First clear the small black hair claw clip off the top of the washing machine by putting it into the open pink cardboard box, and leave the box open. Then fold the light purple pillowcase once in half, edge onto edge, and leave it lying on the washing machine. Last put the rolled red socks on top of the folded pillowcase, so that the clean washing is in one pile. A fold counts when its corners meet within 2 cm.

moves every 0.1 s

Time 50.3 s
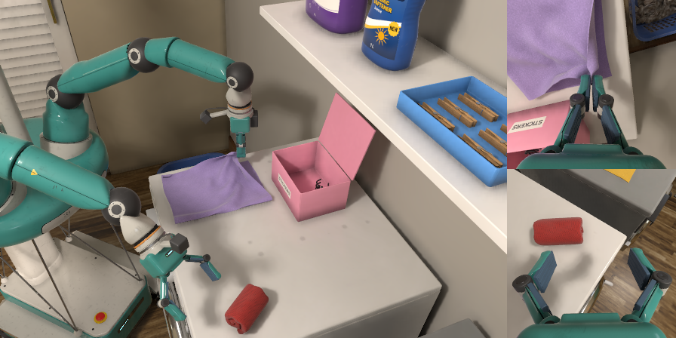C540 R475681371563566459446499416095e372622412 L491686493500600500495500600002e426628524

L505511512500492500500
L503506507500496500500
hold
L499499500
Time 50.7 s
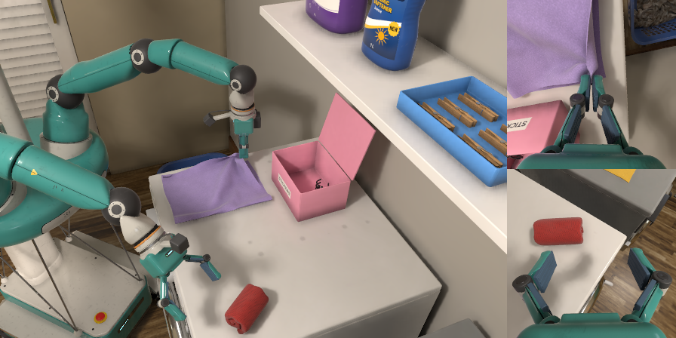C540 R475681371563566459446499416095e372622412 L493689495500600500490500599002e427629525

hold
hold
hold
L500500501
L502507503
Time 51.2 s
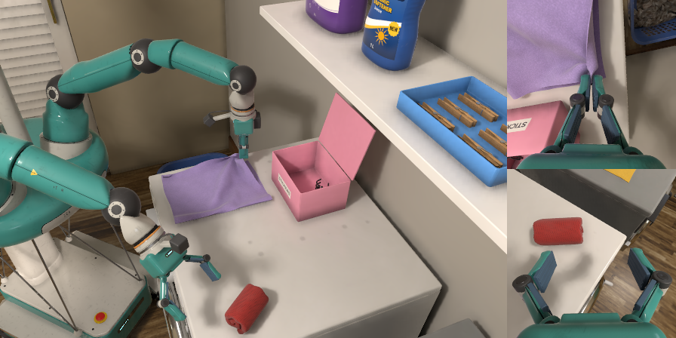C540 R475681371563566459446499416095e372622412 L493690495500600500490500599002e427629525

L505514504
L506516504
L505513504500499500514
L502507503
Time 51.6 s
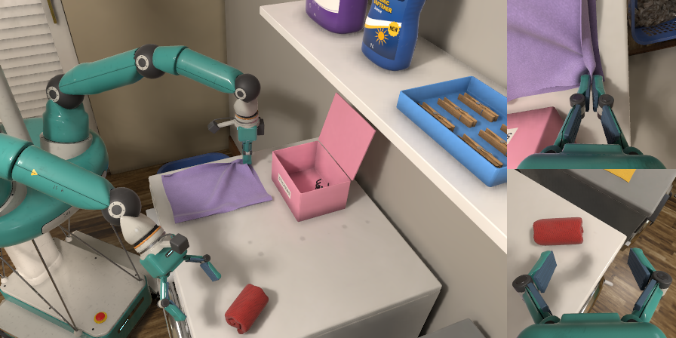C540 R475681371563566459446499416095e372622412 L495696497500600500489500599002e429633526

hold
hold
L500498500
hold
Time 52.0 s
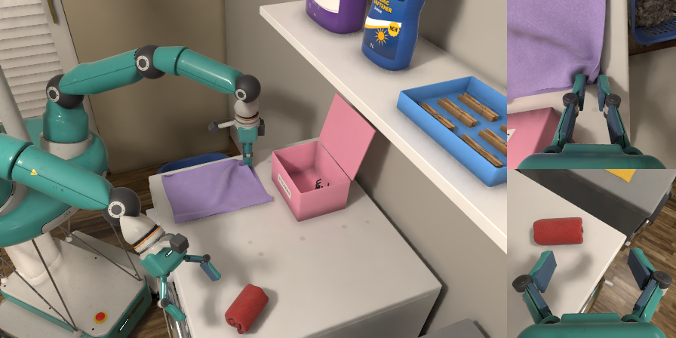C540 R475681371563566459446499416095e372622412 L495697497500600500489500599016e429634526

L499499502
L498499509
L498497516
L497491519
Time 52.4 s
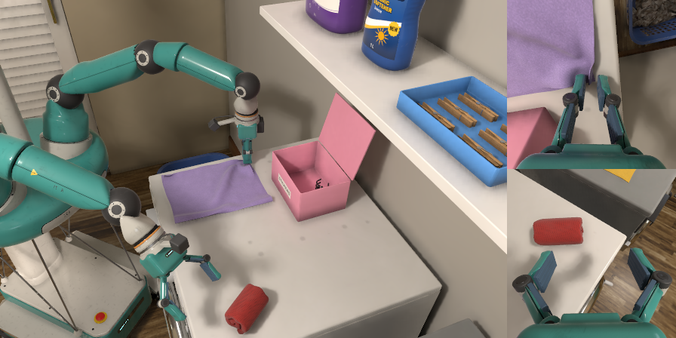C540 R475681371563566459446499416095e372622412 L495696502500600500489500599016e429631528

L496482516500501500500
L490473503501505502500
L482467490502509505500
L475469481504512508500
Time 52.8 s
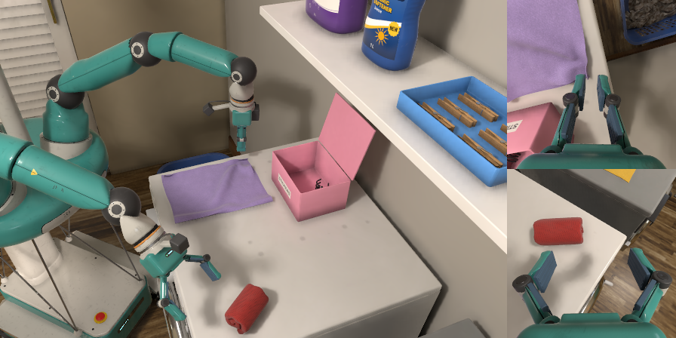C540 R475681371563566459446499416095e372622412 L489685501495600502498498600016e426626529

L471476479504513509500
L471486484503514510500
R500498501 L472492491503515511500
R503498505 L473497496503515511500
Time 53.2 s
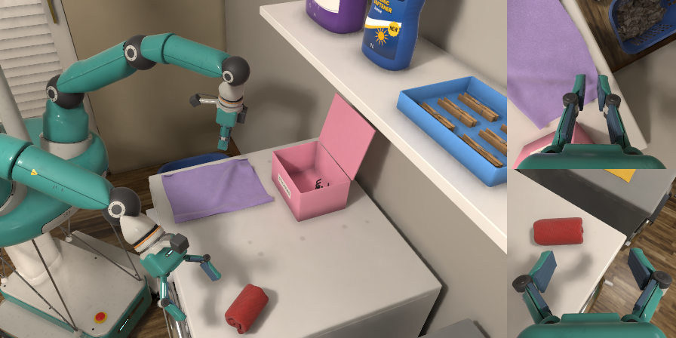C540 R476681371563566459446499416095e372622412 L478680495482598509521494598016e424626523

R507498510 L474500498502514511500
R511497516499499499500 L474501501501514511500
R514497520499499498500 L474501501501514512500
R514497519499500498500 L476501500501512511500
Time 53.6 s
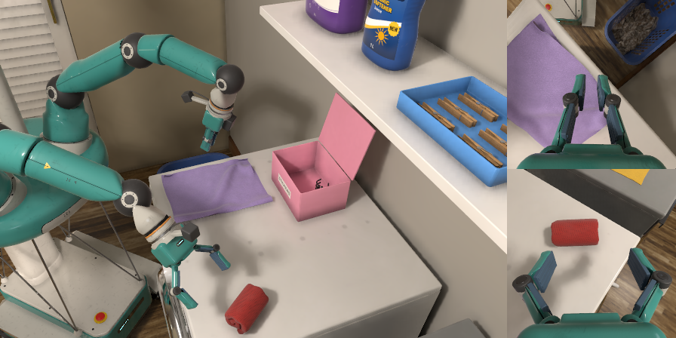C540 R481680378564565459446500416095e375623415 L467681495468593516541498591016e423624522

R513498517 L480501500500510509500
R510498513499499499500 L485500501500508507500
R507497509 L489499501500506505500
R503498504 L493500500500503503500
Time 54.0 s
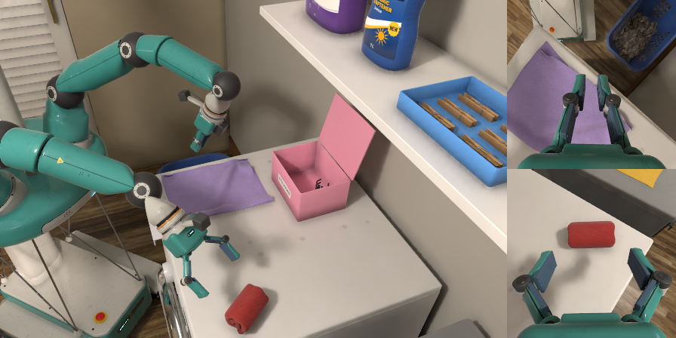C540 R485680383565564459447499415095e378624419 L461681495462590520551502586016e422623521

hold
hold
hold
R504502497 L497499497500496498500
R510508493 L493500494501493495500
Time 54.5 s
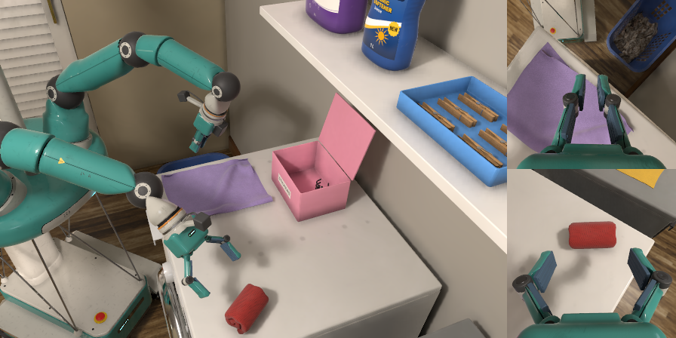C540 R486680383565563459447499415095e379626419 L460682494462590519549502587016e422622522

R511512492501500501500 L490501490502490492500
R510512492 L488502488502487491500
R509511492500500501500 L486502487501485490500
R510512492 L486502487501484490500
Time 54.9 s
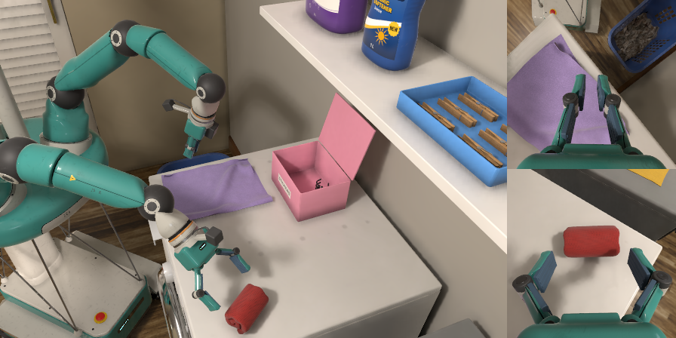C540 R491686379564565459447499415095e384635419 L455683489471594516532494595016e417615523

R510512492499500499500 L486502487501484490500
R511512492 L485503486500484490500
R511510493499499498500 L485502486499484490500
R510508494499499498500 L486502486499484490500
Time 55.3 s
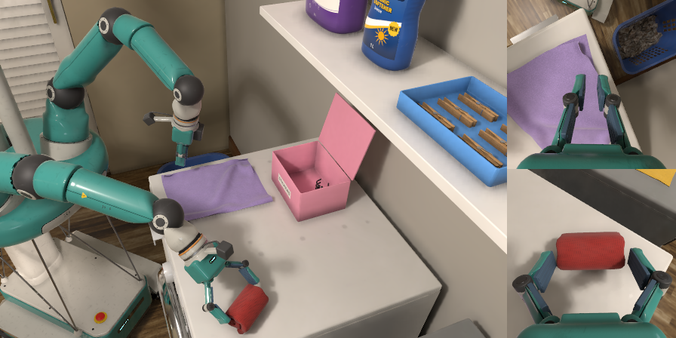C540 R495692376565564459448499415095e389647419 L449685483482598511507490599016e410608525

R506504496 L486502486499483491500
R501501499500500499471 L485503486499483491500
L485503487498484492500
R499497500 L486505488497485492500
